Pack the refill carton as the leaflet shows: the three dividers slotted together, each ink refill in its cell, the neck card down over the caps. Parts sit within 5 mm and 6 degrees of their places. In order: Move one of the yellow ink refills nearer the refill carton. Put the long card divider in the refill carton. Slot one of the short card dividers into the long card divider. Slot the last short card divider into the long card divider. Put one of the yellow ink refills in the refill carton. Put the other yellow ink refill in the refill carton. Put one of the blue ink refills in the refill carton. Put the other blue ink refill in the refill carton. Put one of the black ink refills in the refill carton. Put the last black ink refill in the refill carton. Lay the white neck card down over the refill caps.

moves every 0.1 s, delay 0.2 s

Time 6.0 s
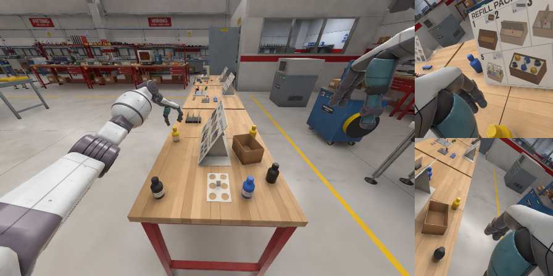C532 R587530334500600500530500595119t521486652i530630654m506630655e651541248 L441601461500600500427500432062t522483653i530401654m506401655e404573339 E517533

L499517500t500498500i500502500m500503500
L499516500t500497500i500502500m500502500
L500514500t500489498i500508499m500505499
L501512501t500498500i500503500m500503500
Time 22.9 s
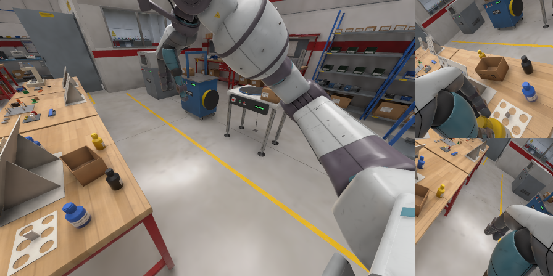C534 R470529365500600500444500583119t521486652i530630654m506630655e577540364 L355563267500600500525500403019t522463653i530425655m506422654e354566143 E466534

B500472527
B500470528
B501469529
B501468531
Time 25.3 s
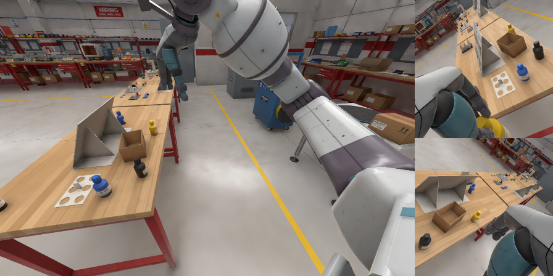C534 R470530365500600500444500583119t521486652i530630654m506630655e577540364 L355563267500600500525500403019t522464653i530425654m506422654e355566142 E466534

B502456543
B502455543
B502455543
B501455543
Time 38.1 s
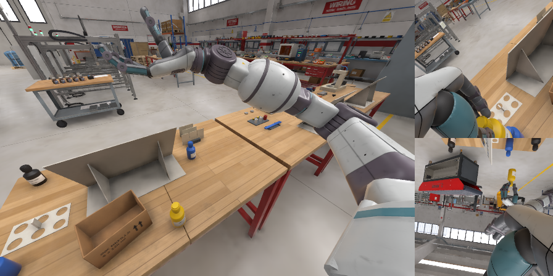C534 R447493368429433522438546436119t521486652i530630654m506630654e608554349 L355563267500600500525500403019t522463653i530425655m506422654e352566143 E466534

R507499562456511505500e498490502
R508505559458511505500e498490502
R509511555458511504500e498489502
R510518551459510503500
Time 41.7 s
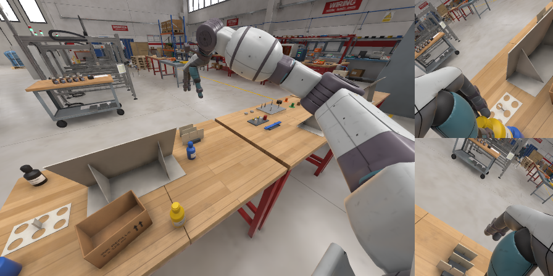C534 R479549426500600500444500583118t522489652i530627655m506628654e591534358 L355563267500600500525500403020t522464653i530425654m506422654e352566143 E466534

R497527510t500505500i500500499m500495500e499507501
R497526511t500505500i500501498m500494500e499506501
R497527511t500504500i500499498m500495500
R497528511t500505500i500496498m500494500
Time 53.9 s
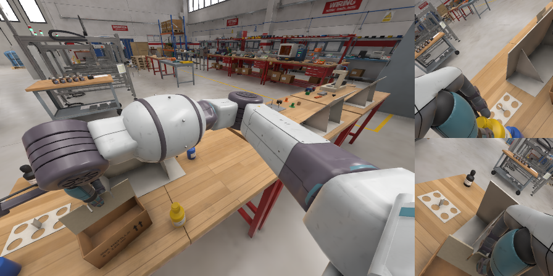C534 R419589307500600500426500568000t521549652i530567654m506568654e527547363 L355563267500600500525500403020t521464653i529425655m505422654e352566143 E466534

R500504499501500500500
R500507498502501501500
R500509498502501502500
R500511498502500502500
R500510498502500502500e500503500
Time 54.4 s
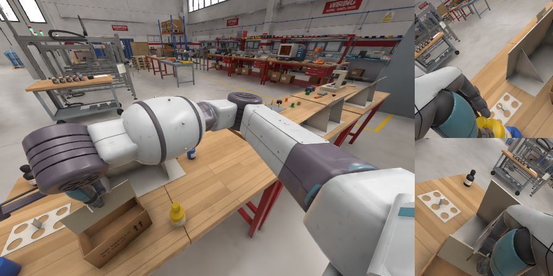C534 R419591306499600501427498568000t521549652i529567654m505568654e526549363 L355563267500600500525500403020t521464653i529425655m505422654e352566143 E466534

R500507499
R500505499501500501500
hold
hold
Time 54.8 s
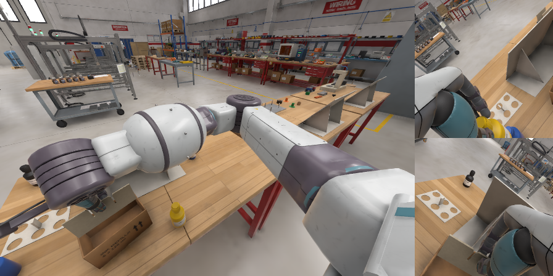C534 R418595306497600503427495568000t521549652i529567654m505568654e526549363 L355563267500600500525500403020t521464653i529425655m505422654e352566143 E466534

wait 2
R500501500
R500502500
R500504500500499500500
R500504500
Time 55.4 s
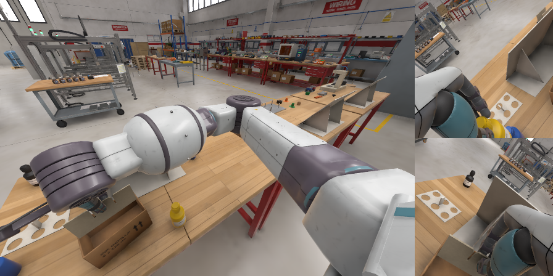C534 R418596306497600504427495568000t521549652i529567654m505568654e526550363 L355563267500600500525500403020t521464653i529425655m505422654e352566143 E466534

R500505501
R500506501
R500506500
R500505500
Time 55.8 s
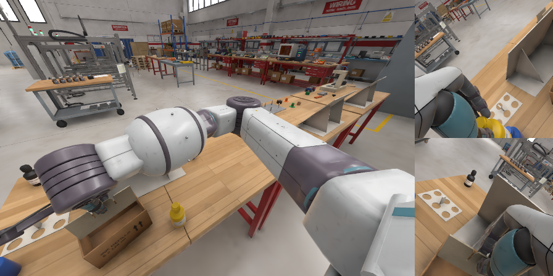C534 R418597306496600504426495567000t521549652i529567654m505568654e527552363 L355563267500600500525500403020t521464653i529425655m505422654e352566143 E466534

R500503500
hold
hold
hold
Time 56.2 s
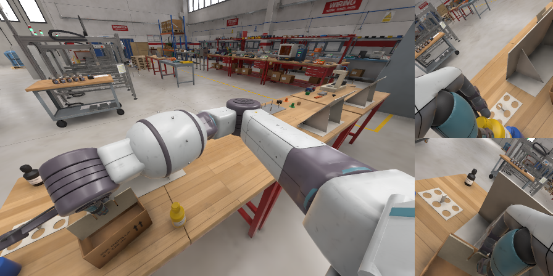C534 R418599306496600504426495567000t521549652i529567654m505568654e527553363 L355563267500600500525500403020t521464653i529425655m505422654e352566143 E466534

R500502500
R500504499
R501508500
R501510500
R501514500
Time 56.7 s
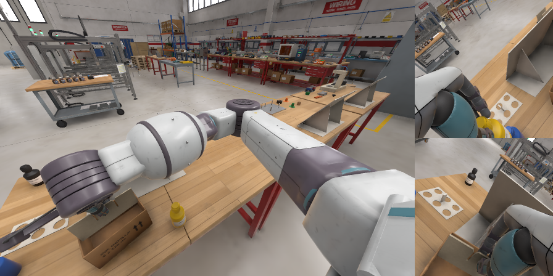C534 R418601306496600504426495567000t521549652i529567654m505568654e527554363 L355563267500600500525500403020t521464653i529425655m505422654e352566143 E466534

R501516500e501507499
R501517500e502507499
R500515500e501507499
R500516500e501509499
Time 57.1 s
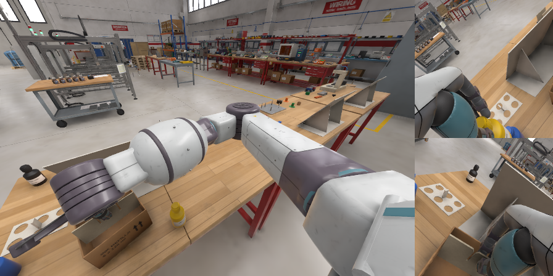C534 R419606306497600504426495567000t521549652i529567654m505568654e528556363 L355563267500600500525500403020t521464653i529425655m505422654e352566143 E466534

R499516500e501509499
R500516499
R500515499
R501515499
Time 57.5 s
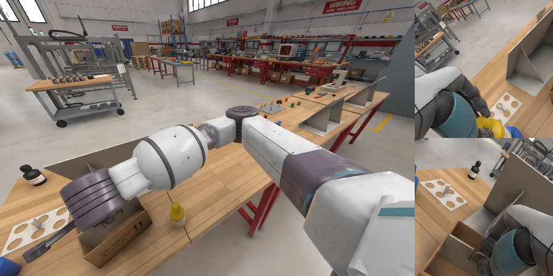C534 R418613306497600504426495567000t521549652i529567654m505568654e528560362 L355563267500600500525500403020t521464653i529425655m505422654e352566143 E466534

R500512500
R500510500
R500506500
R500503499
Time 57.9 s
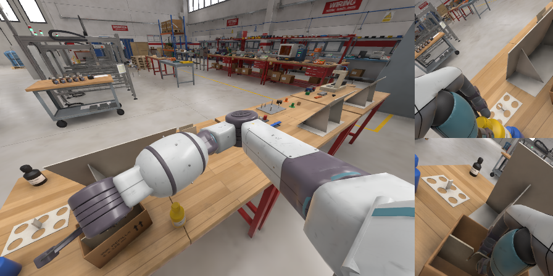C534 R418619306497600504426495567000t521549652i529567654m505568654e528564362 L355563267500600500525500403020t521464653i529425655m505422654e352566143 E466534

hold
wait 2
R501501501
R501502501
R500503501
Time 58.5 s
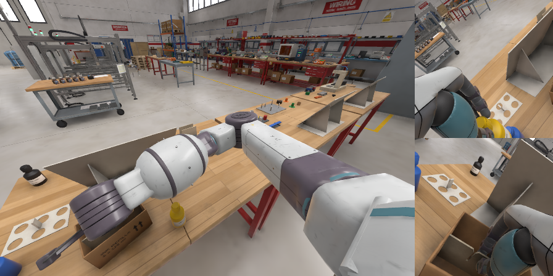C534 R418620306496600504426495567000t521549652i529567654m505568654e529565361 L355563267500600500525500403020t521464653i529425655m505422654e352566143 E466534

R500503500
R500503500
hold
R500501500
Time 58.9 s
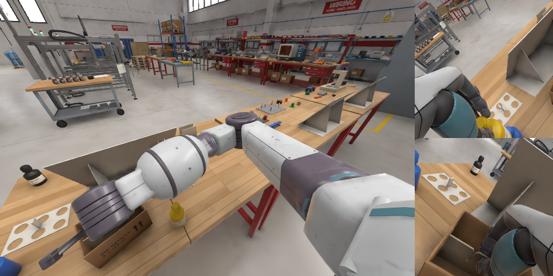C534 R419621306496600504426495567000t521549652i529567654m505568654e529565361 L355563267500600500525500403020t521464653i529425655m505422654e352566143 E466534

hold
Lt501484496i500507497m501509496
hold
hold
Rt500507498i500495498m501497499
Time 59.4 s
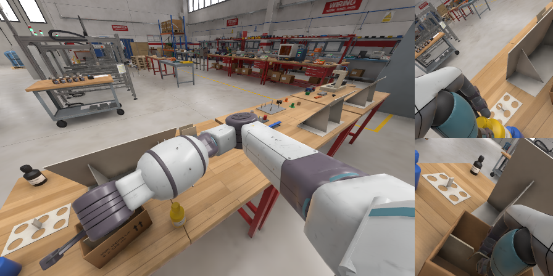C534 R419621306496600504426495567000t521549652i529567654m505568654e529566361 L355563267500600500525500403020t521464653i530425654m505422654e352566143 E466534

Rt501500500i500499500m500499500
Rt500499500i500501500m500501500
hold
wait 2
Rt500499500i500502500m500502500
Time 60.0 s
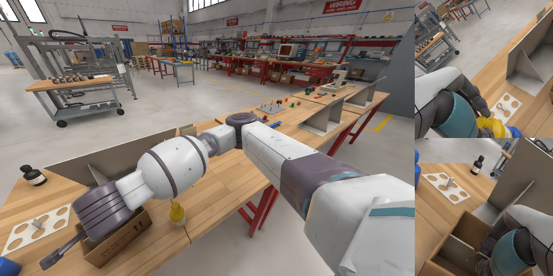C534 R419621306496600504426495567001t521547653i529569654m505569654e529566361 L355563267500600500525500403020t521464653i530425654m505422654e352566143 E466534

Rm500503500
Rt500498500i500502500m500502500
Rt500499500m500501500
Rt500499500i500501500
Rt501499500m500501500
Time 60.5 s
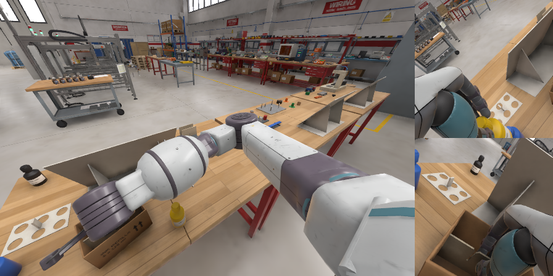C534 R419621306496600504426495567005t521545653i529571654m505571654e529566361 L355563267500600500525500403020t521464653i530425654m505422654e352566143 E466534

Ri501501500
hold
Rt500499500
hold
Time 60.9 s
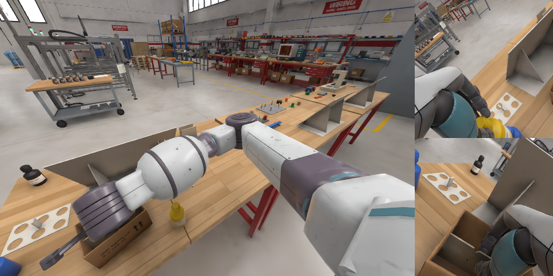C534 R419621306496600504426495567007t521545653i530572654m505572654e529566361 L355563267500600500525500403020t521464653i530425654m505422654e352566143 E466534

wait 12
Rt500501500m500499500
Rm501500500
Rt501506499i500497499m501498500
Rt500501500i500499500m500499500
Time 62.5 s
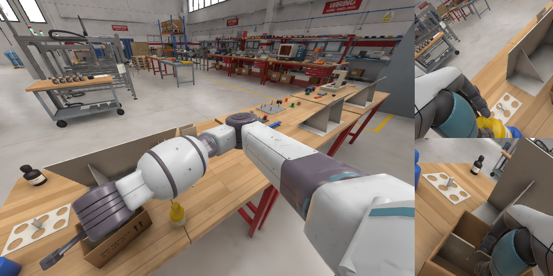C534 R419621306496600504426495567007t521544653i530572654m505572654e529566361 L355563267500600500525500403020t521464653i530425654m505422654e352566143 E466534

Rt500503499i500498500
Rt500498501i500501501
Rt500499500i500501500
Rt500503499i500498499m500499499
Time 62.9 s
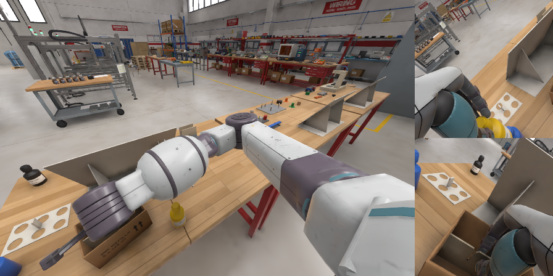C534 R419621306496600504426495567002t522547652i530570654m506571654e529566361 L355563267500600500525500403020t521464653i530425654m505422654e352566143 E466534

Rt500499500i500499500m500500501
Ri500500501m500500501
hold
Rt500499501
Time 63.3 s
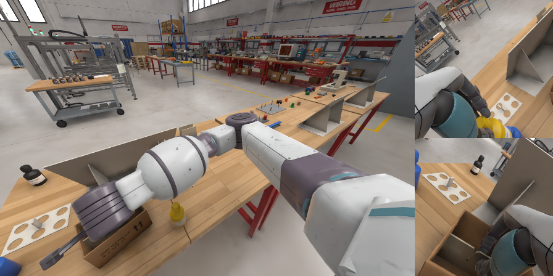C534 R419621306496600504426495567002t522547652i530570654m506571654e529566361 L355563267500600500525500403020t521464653i530425654m505422654e352566143 E466534

hold
hold
hold
hold
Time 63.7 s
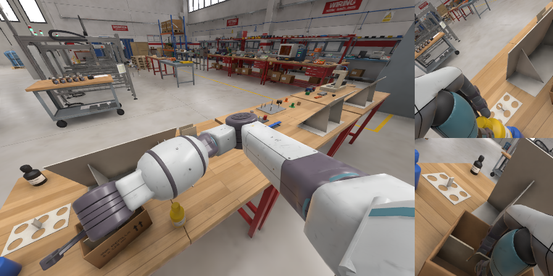C534 R419621306496600504426495567005t521545653i530571655m506571655e529566361 L355563267500600500525500403020t521464653i530425654m505422654e352566143 E466534

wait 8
Rt500498500i500502500m500502500
Rt500497500i500503500m500503500 Lt502483495i499506498
hold
hold
hold
hold
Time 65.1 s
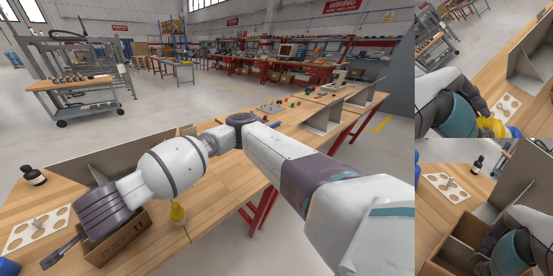C534 R419621306496600504426495567010t521543653i530573655m506573655e529566361 L355563267500600500525500403019t522463653i529425654m505422654e352566143 E466534

hold
hold
Lt500484495
hold
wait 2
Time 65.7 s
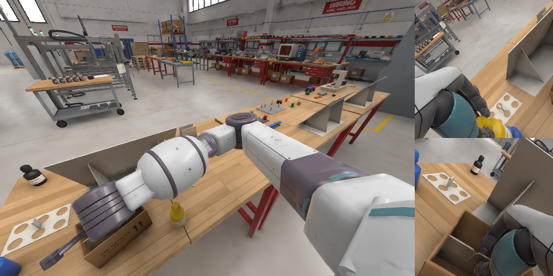C534 R419621306496600504426495567010t521542653i530573655m506574655e529566361 L355563267500600500525500403019t522463653i529425654m505422654e352566143 E466534

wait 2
R499499500
R499497501e499495501
R499495501e499494501
R500492501e499494501
R500490500e500494502
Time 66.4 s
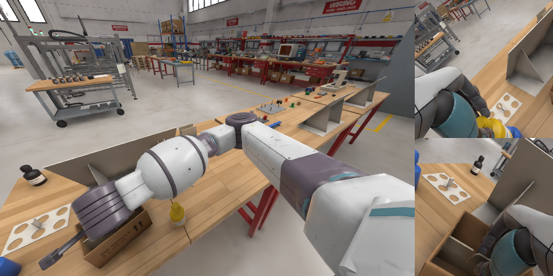C534 R418621306496600504426495567010t521542653i530573655m506574655e529565361 L355563267500600500525500403019t522463653i529425654m505422654e352566143 E466534

R500489500 Lt499484496
R500489500
R501489500
R501488500t500499500i500501500m500501500
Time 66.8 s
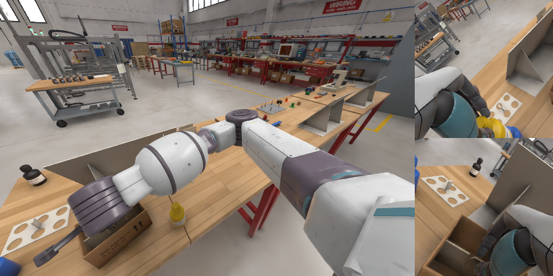C534 R418616306496600504426495567010t521542653i530573655m506574655e528562362 L355563267500600500525500403020t522464653i529425654m505422654e352566143 E466534

R501484500
R500481500
R500482500t500498500i500501500m500501500e498487501
R500486500m500501500
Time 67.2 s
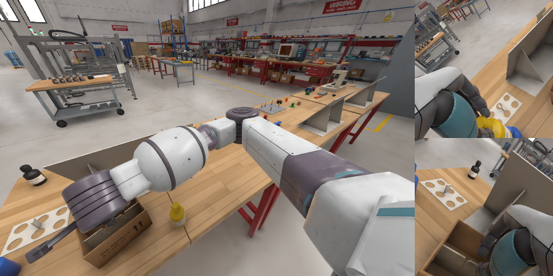C534 R419610306496600504426495567012t521542653i530574655m506574655e528559362 L355563267500600500525500403020t521464653i529425654m505422654e352566143 E466534

R500492500
hold
hold
hold
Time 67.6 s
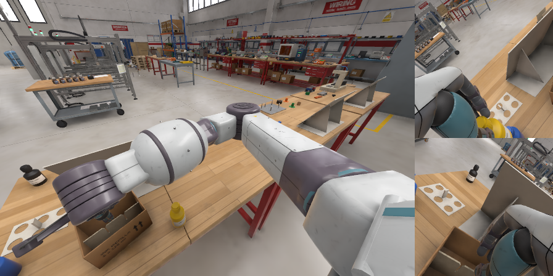C534 R419606306496600504426495567014t521540653i530575655m506575655e528556363 L355563267500600500525500403020t521464653i529425654m505422654e352566144 E466534

R502497502
R505493503
R512486507
R519480510
R527474516e535482506
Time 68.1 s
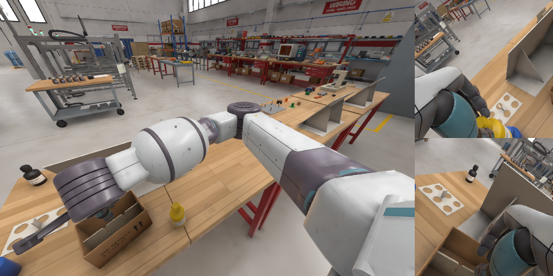C534 R420604307496600504426495567015t521540653i530575655m506575655e531555363 L355563267500600500525500403020t521464653i529425654m505422654e352566143 E466534

R534473521500501500500e545480506
R539475528499502500500e556483504
R542481532499502499500e562488501
R543488534499502499500e563492496
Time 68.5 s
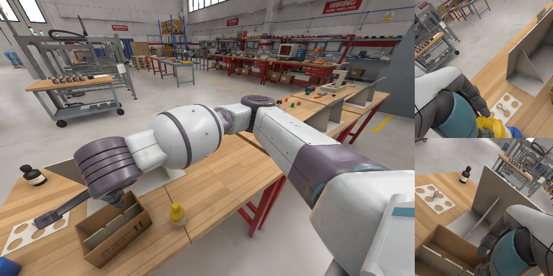C534 R431594314496600504427494568015t521540653i530575655m506575655e548548365 L355563267500600500525500403020t521464653i529425654m505422654e352566143 E466534

R544494534499503499500e566495493
R545498533499503499500e567497489
R547499532500503499500e567497485
R547499532500503499500e566497481
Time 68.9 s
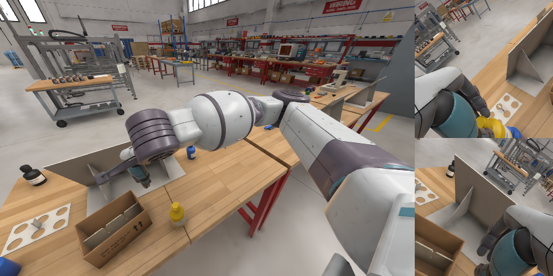C534 R449590328497600503429496571015t521540653i530575655m506575655e575545363 L355563267500600500525500403020t521464653i529425654m505422654e352566143 E466534

R547499534499503499500e563497476
R546498534499503499500e563498474
R546499533499503499500e559496471
R545497531499503499500
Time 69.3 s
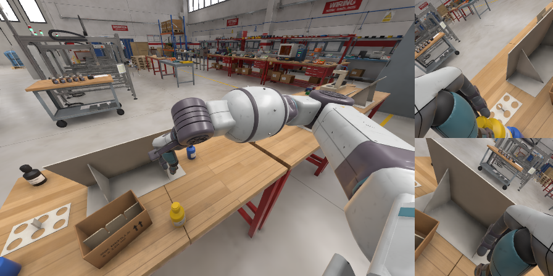C534 R468589341498600502432497573015t521540653i530575655m506575655e601545354 L355563267500600500525500403020t521464653i529425654m505422654e352566143 E466534

R544493531500503499500
R545496531499503499500
R546496532499503499500
R543497533499503499500
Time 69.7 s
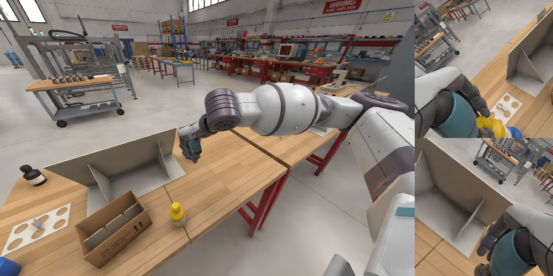C534 R486588354499600501435498576015t521540653i530575655m506575655e622543341 L355563267500600500525500403020t521464653i529425654m505422654e352566143 E466534

R537497535500503499500
R525499538500503500500
R513499543
R497501545500502499500
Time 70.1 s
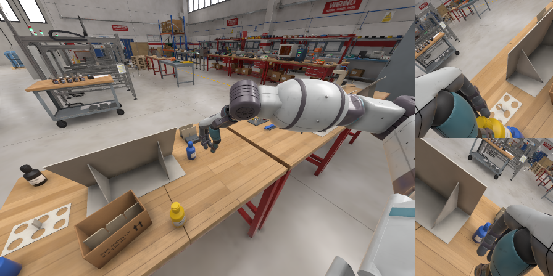C534 R502587367500600500438500578015t521540653i530575655m506575655e634542330 L355563267500600500525500403020t521464653i529425654m505422654e352566143 E466534

R484503547e478501522
R474506547500501500500e470501527
R471507548501501500500 Lt498484495
R470508548501502500500
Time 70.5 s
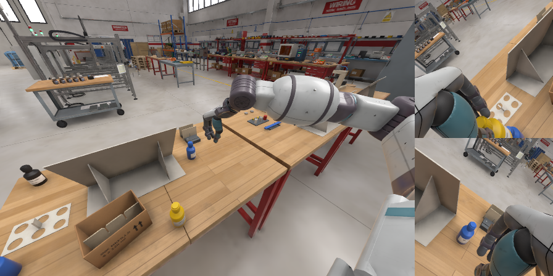C534 R501587385500600499440501580015t521540653i530575655m506575655e627542337 L355563267500600500525500403020t521464653i529425654m505422654e352566144 E466534

R470507548
R469506548e461503525
R467506548501501500500e459502524
R466504548502502500500e457502523
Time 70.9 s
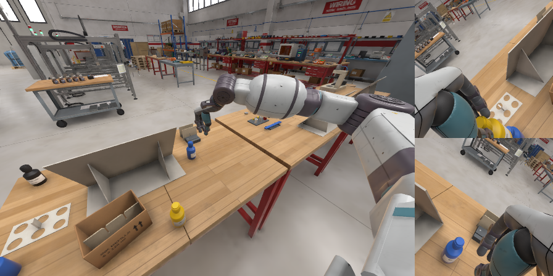C534 R489590405500600499441501581015t521540653i530575655m506575655e611544348 L355563267500600500525500403020t520463653i529425654m505421654e352565144 E466534

R466504549e457504521
R467506549e454505520
R468507549501501501500e454503518 Lt501484496i500506499m501510496
R468507547501502501500
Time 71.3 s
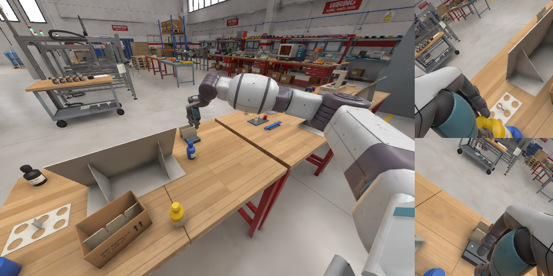C534 R477592422501600499442501582015t521540653i530575655m506575655e598545355 L355563267500600500525500403020t520463653i529425654m505421654e352566144 E466534

R470508545
R471507541502501500500
R474509538502501500500
R478511533e460503507
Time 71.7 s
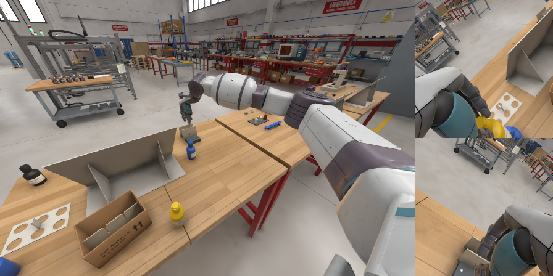C534 R464595443500600498444502583015t521540653i530575655m506575655e574547363 L355562267500600500525500403020t520464653i530425655m506421654e352565144 E466534

R481514527e467503504
R485515520
R488518514
R492518510
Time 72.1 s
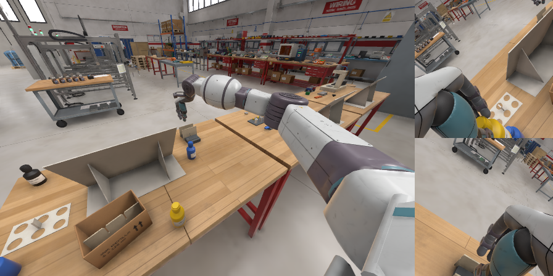C534 R455599456500600499444501583015t521540653i530575655m506575655e560549365 L355563267500600500525500403020t520464653i530425655m506421654e352566143 E466534

R495518507
R498515504
R499512500
R500507499
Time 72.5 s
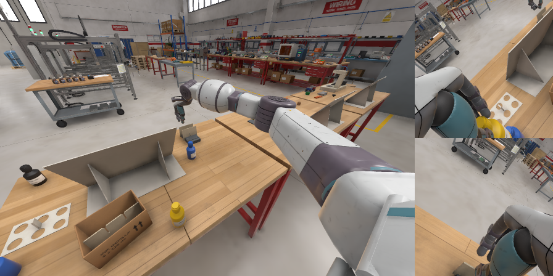C534 R453607460500600499444501583015t521540653i530575655m506575655e555552365 L355563267500600500525500403020t520464653i530425655m506421654e352566143 E466534

hold
hold
hold
R499501500
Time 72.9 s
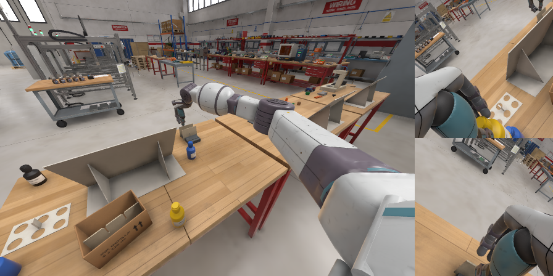C534 R452609460500600500444500583015t521540653i530575655m506575655e555553365 L355563267500600500525500403020t520464653i530425655m506421654e352566143 E466534

R500503500 Lt502484496i500506498
hold
hold
hold
R500501499
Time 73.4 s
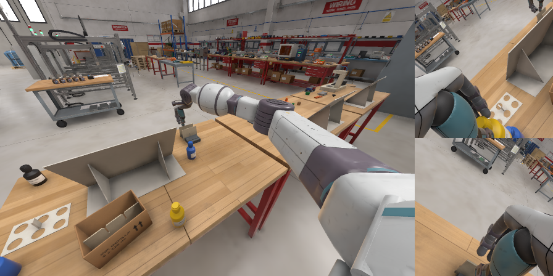C534 R452610460500600500444500583015t521540653i530575655m506575655e555554365 L355563267500600500525500403020t521463653i530425654m506422654e352566143 E466534

R501504499t500501500
R502508499
R502512500t500502500i500499500m500499500
R501514500
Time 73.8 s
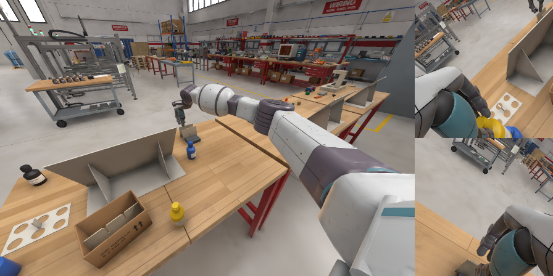C534 R453611460500600500444500583014t521540653i530575655m506575655e556554365 L355563267500600500525500403020t521463653i530425654m506422654e352566144 E466534

R501514500i500498500
R500510499i500499500
R500506499
hold
